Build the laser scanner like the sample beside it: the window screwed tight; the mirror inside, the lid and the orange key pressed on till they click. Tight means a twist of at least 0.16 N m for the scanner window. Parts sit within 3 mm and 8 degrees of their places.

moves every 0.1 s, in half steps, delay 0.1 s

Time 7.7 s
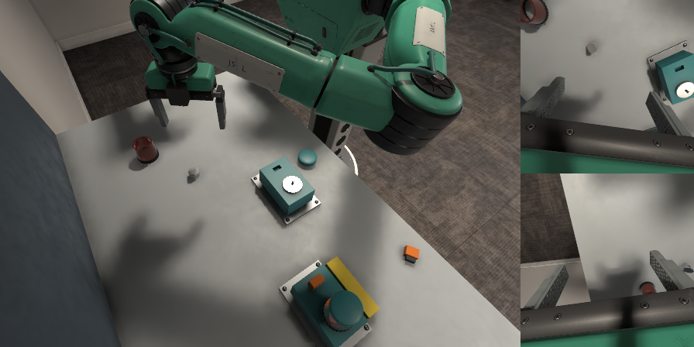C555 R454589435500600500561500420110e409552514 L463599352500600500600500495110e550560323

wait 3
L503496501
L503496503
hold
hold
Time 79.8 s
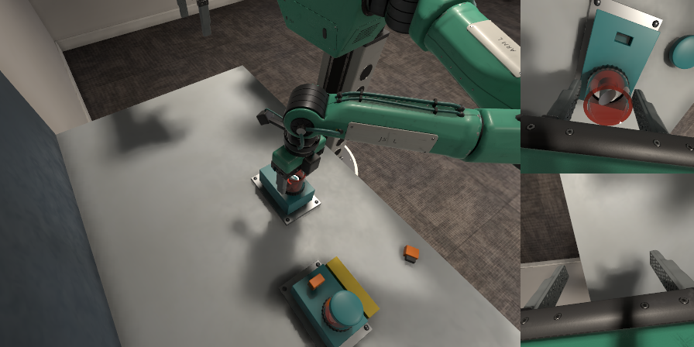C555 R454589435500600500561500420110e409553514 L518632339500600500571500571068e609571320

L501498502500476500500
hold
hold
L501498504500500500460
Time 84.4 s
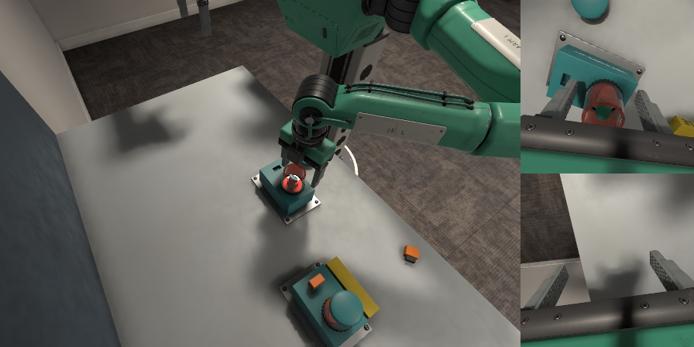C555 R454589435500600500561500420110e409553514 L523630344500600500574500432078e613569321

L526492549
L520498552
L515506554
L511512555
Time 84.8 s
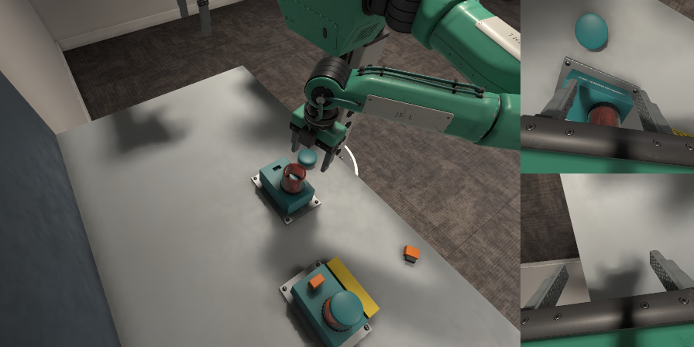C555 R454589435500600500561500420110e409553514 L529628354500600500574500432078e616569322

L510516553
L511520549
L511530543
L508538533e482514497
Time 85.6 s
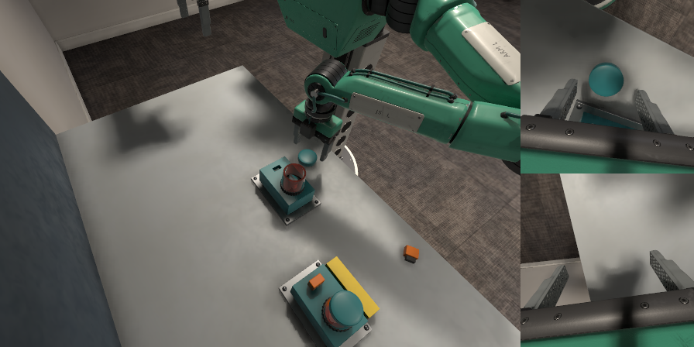C555 R454589435500600500561500420110e409553514 L532640370500600500574500432078e610574321

L501508502e496502499
hold
hold
hold
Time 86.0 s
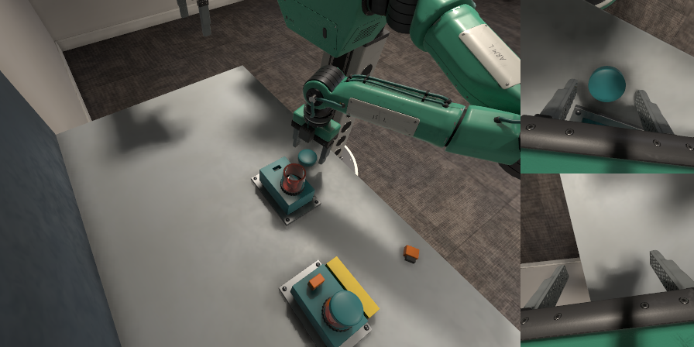C555 R454589435500600500561500420110e409553514 L532643370500600500574500432078e609575321

L501502502500500500497
L501504502
L501510502
L501516502500500500496
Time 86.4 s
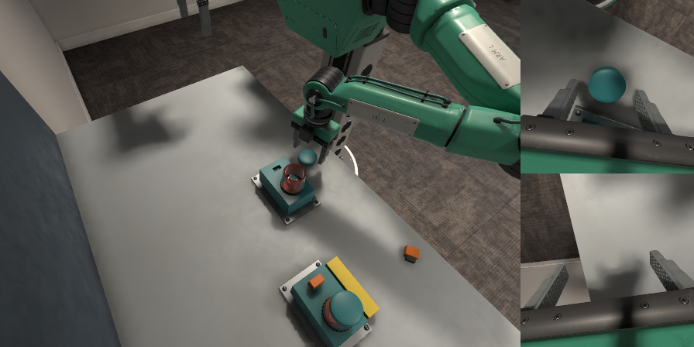C555 R454589435500600500561500420110e409553514 L532644370500600500574500432075e609575321

L499518503
L499516503
L499514503
L501510502
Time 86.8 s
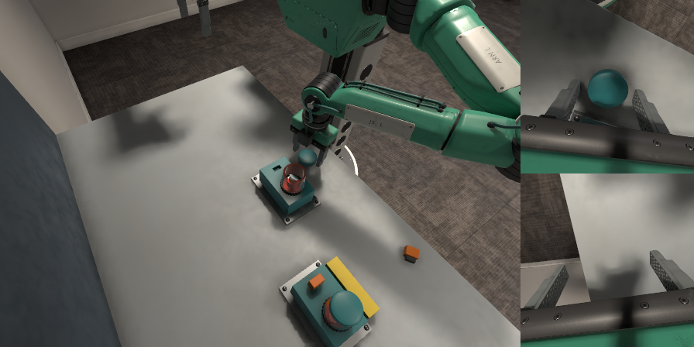C555 R454589435500600500561500420110e409553514 L531648370500600500574500432071e608577321

hold
hold
L501498502498500501460
L501498502498500501460
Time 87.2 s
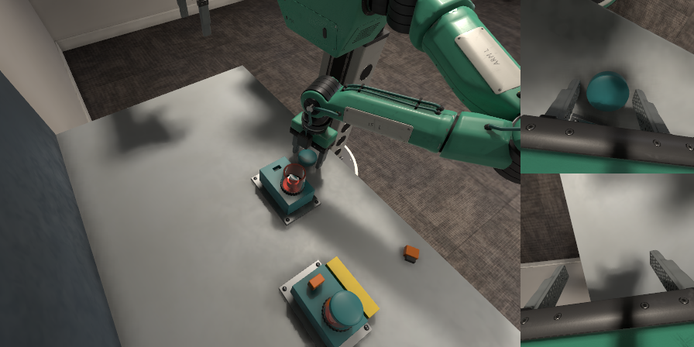C555 R454589435500600500561500420110e409553514 L531649370500600500574500432071e608578321

L501498502500500500460
L501498502500500500490
L501498502500500500490
L501498502500500500490
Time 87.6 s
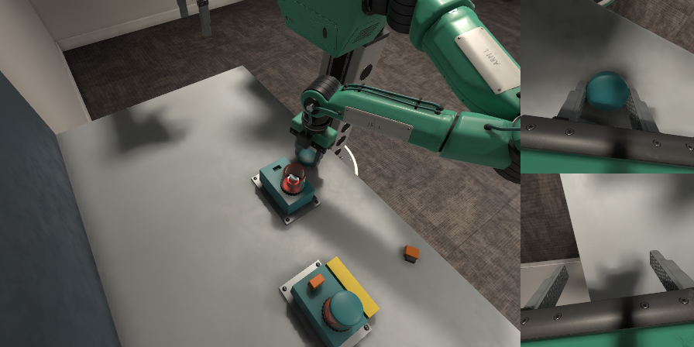C555 R454589435500600500561500420110e409553514 L531649370500600500574500432052e608578321

hold
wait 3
L500488500
L499474496
L498460494
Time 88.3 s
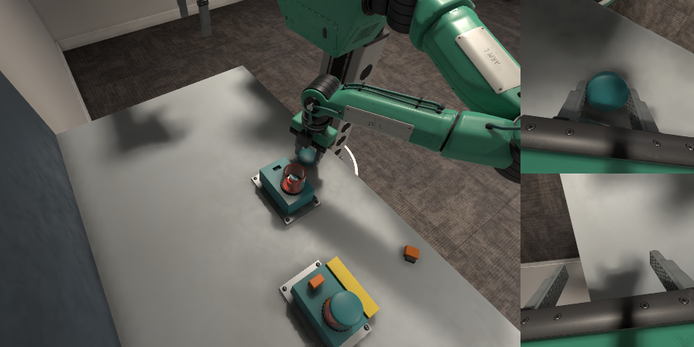C555 R454589435500600500561500420110e409553514 L531648370500600500574500432052e608577321

L500452492
L496444489
L496442487
L493444485
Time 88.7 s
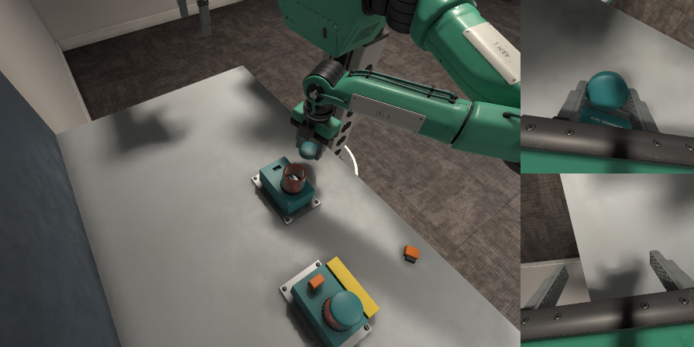C555 R454589435500600500561500420110e409553514 L530637367500600500574500432052e610574321

L495446483
L497446482
L497448482
L493452479
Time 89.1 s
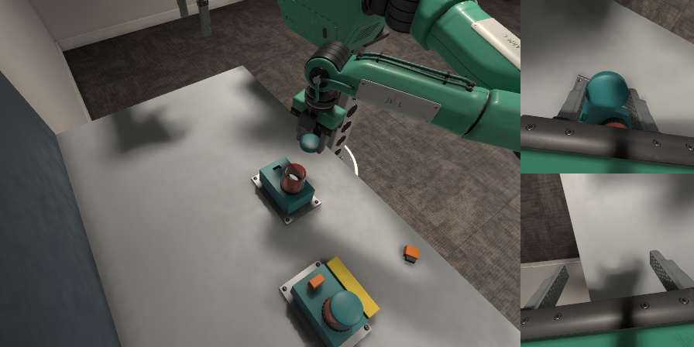C555 R454589435500600500561500420110e409553514 L529625363500600500574500432052e612569321

L490458476
L485468467e499486498
L479476460e492484496
L476486455e489492497
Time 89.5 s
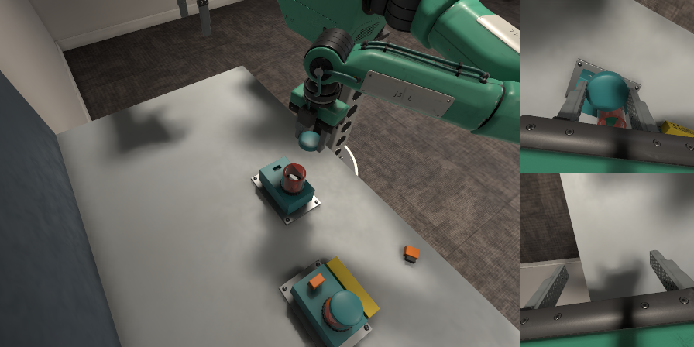C555 R454589435500600500561500420110e409552514 L527617356500600500574500432052e612566321

L475492453
L475496453
L478502457
L482506462
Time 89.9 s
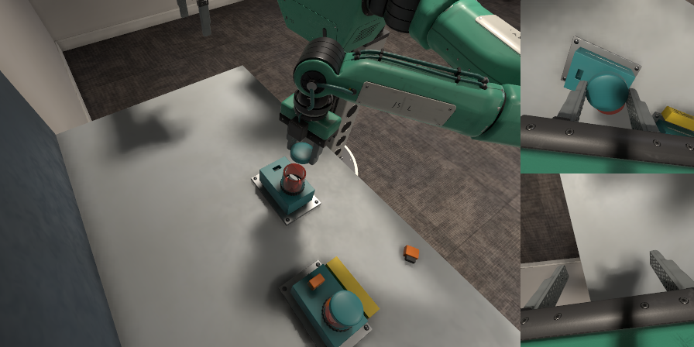C555 R454589435500600500561500420110e409553514 L521616346500600500574500432052e611565321

L487512471
L490514482
L495514491
L497508497
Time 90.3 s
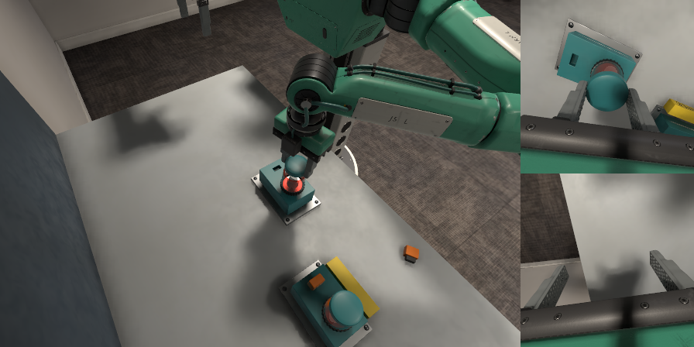C555 R454589435500600500561500420110e409553514 L518619340500600500574500432052e609566320

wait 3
L501498504
hold
L501500502
L501502502
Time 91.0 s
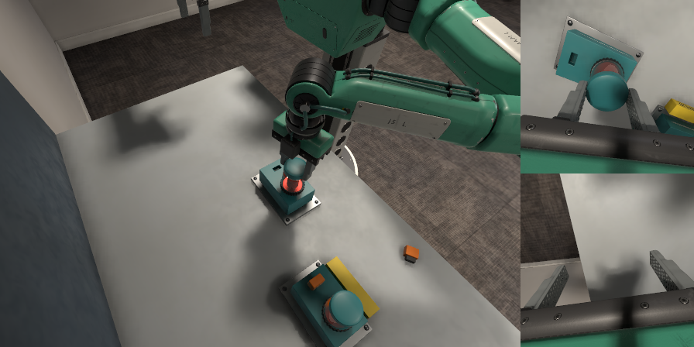C555 R454589435500600500561500420110e409553514 L518620339500600500574500432052e609567320

L501502502
hold
L501500502
L501502502
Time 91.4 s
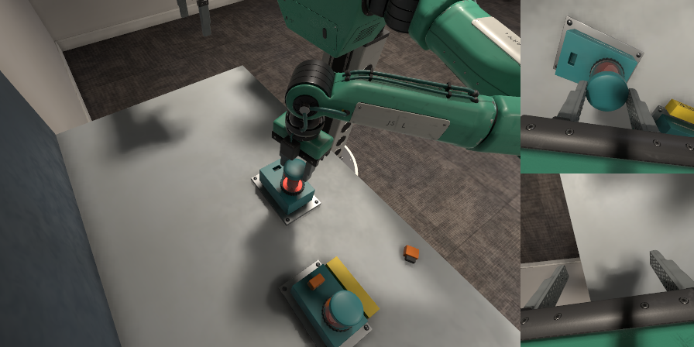C555 R454589435500600500561500420110e409553514 L518621339500600500574500432052e609567320

L501502502
L501502502
L503504503
L503504503
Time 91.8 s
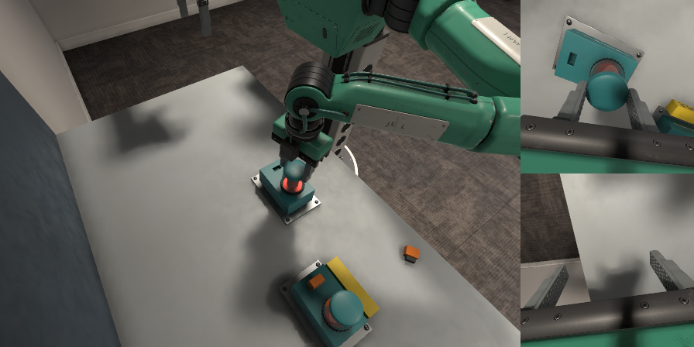C555 R454589435500600500561500420110e409553514 L518622339500600500574500432052e609567320

L503504503
hold
L503506503
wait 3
L503508503
L503510503
L501512504
hold
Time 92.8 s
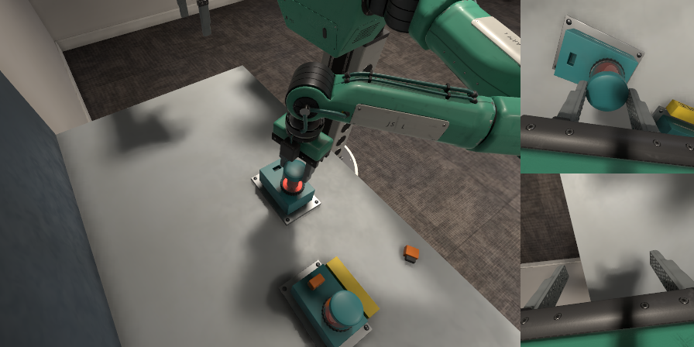C555 R454589435500600500561500420110e409553514 L518622339500600500574500432052e609567320

L504512505
hold
hold
L503516503
L503518503
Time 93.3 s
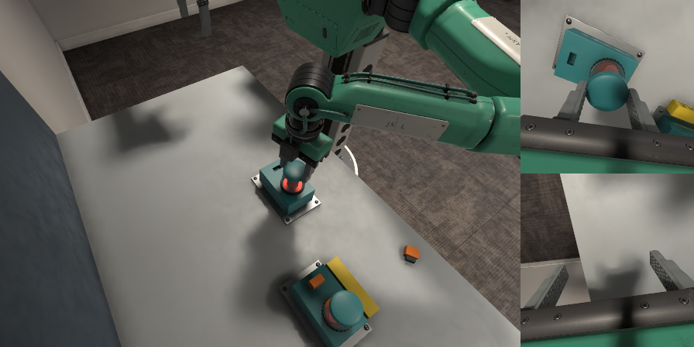C555 R454589435500600500561500420110e409553514 L518622339500600499574500432052e609567320

L503520503
hold
L501522504
hold
hold
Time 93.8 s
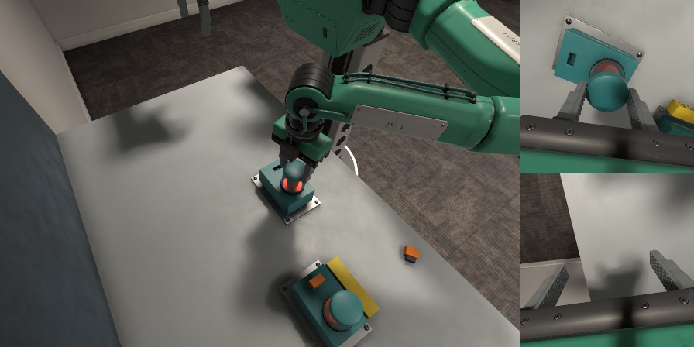C555 R454589435500600500561500420110e409553514 L518623339500600499574500432053e609568320

hold
L503514503
L503508503
L503504503
L503498503
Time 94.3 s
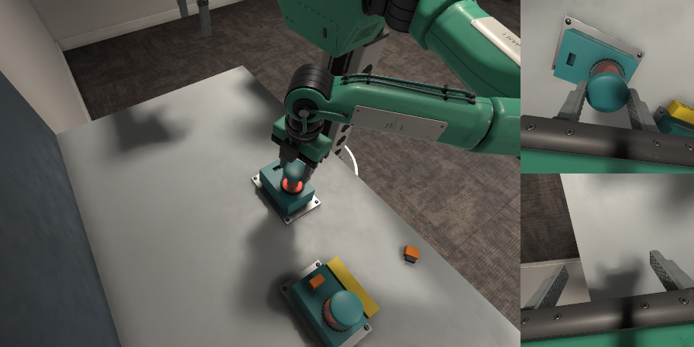C555 R454589435500600500561500420110e409553514 L518623339500600499574500432052e609568320

L501496504
L501492504
L501490502
hold
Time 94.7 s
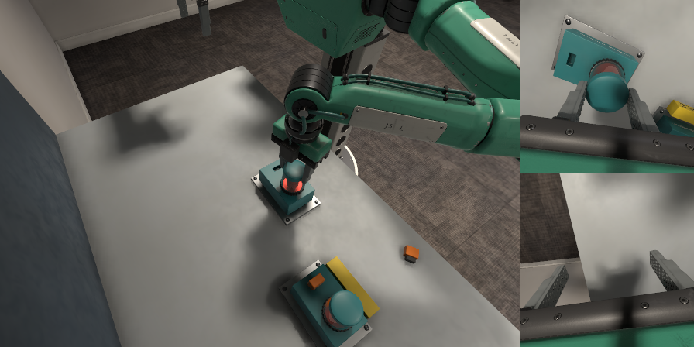C555 R454589435500600500561500420110e409553514 L518623339500600500574500432052e609568320

L501488502
hold
hold
hold
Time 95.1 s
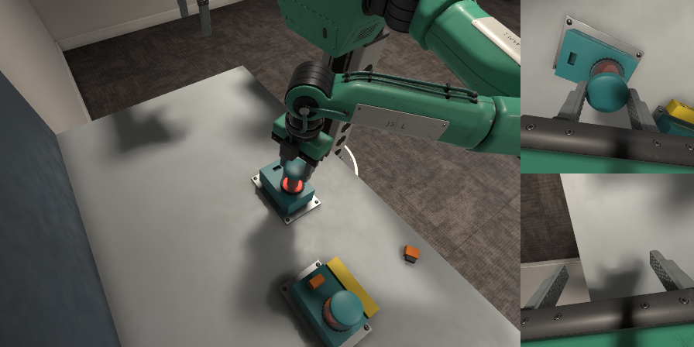C555 R454589435500600500561500420110e409553514 L518621339500600500574500432052e609567320

hold
L501494504
L502490506
L503488503
